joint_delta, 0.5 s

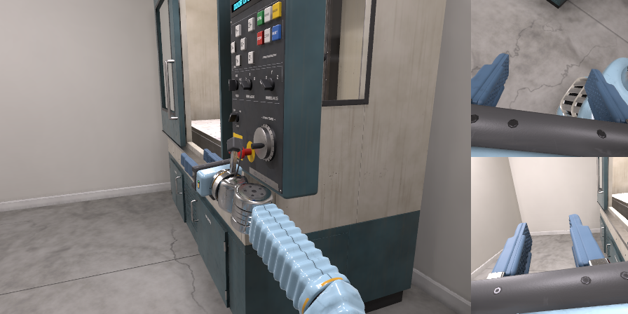R joints -36 -42 -30 115 51 8 88, 420 -378 1063, 95 22 24, 22 -98 4, 47. L joints -2 -16 -13 89 25 87 108, 376 282 966, 40 -66 -64, -86 -51 -1, 94. Torso joints 255. Camera -277 -219 1227, 92 -34 -22, -35 -94 -2

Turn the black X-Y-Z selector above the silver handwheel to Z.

R400521528526348116442500 L500500500501500499500500
